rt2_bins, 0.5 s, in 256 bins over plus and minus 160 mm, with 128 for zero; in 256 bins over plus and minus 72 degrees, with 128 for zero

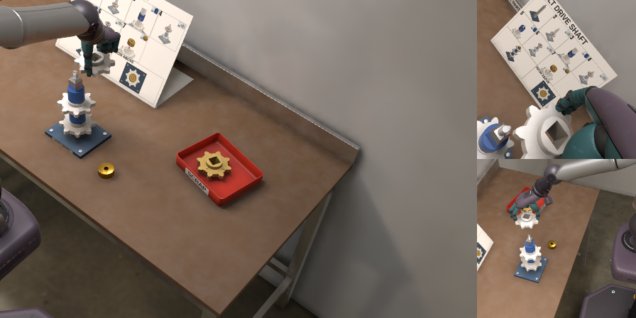R 531 89 284, 0 0 -100, 94 33 -1, 75, tips 15 3 124, 23 90 125, 7 96 125, -10 43 56, -22 42 51. Camera -409 -765 1320, 63 28 -73, 54 -83 15

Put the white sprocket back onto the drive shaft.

0 114 152 125 128 128 128 97 128 128 128 128 128 128 128 128 128 128 128 128 128 128 128
